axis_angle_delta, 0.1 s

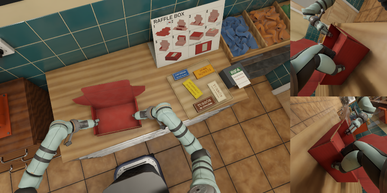R 447 -145 52, 29 8 -95, 18 97 14, 3, tips 13 29 104, 18 44 105, 8 46 106. L 488 92 51, 25 -17 -95, 14 98 -14, 3, tips 12 -33 104, 18 -48 105, 3 -49 104. Base. Camera 256 -112 1010, 28 -10 -95, -33 -94 1

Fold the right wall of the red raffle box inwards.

right position: 0.4 0.0 0.0; rotation: 0.00 0.02 1.00 3.0; gripper: 0.0; thumb: 0.5 3.5 -2.0; index: -0.2 -2.1 -1.3; middle: -0.4 -1.4 -0.7
left position: -0.9 0.1 -0.1; rotation: 0.00 0.01 1.00 3.0; gripper: 0.0; thumb: 0.6 -3.2 -2.0; index: -0.2 2.2 -1.2; middle: 0.1 1.1 -0.5
base: 0.0 0.0 0.0
